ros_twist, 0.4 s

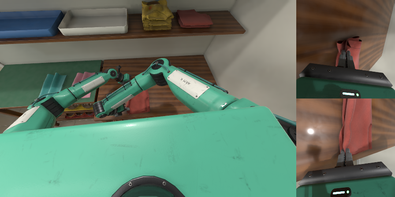R 379 116 795, 24 -53 -81, 7 -83 56, 3. L 605 56 791, 6 -69 -72, -23 -72 66, 3. Base. Camera 118 -4 1467, 44 -5 -89, -11 -99 0

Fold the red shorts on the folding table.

right_twist: {linear: {x: 0.000, y: 0.002, z: -0.002}, angular: {x: 0.00, y: -0.02, z: 0.00}}
right_gripper: {position: 0.018}
left_twist: {linear: {x: -0.001, y: 0.002, z: 0.002}, angular: {x: 0.00, y: 0.01, z: 0.00}}
left_gripper: {position: 0.018}
cmd_vel: {linear: {x: 0.000, y: 0.000}, angular: {z: 0.000}}
